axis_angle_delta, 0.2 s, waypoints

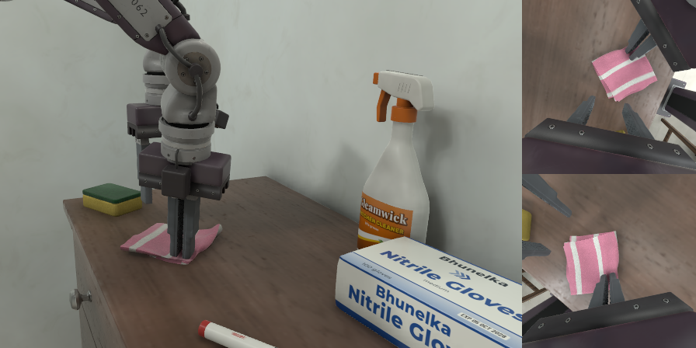R 503 -142 868, 1 17 -99, 77 -63 -10, 7. L 522 -19 912, 0 0 -100, -100 -7 0, 60. Camera 295 -736 1149, 47 84 -26, 88 -48 3

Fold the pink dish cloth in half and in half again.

right position: -3.1 0.1 -0.2; rotation: 0.12 0.11 0.99 3.5; gripper: 0.8
left position: 0.0 0.0 0.0; rotation: -0.05 -0.78 0.63 0.1
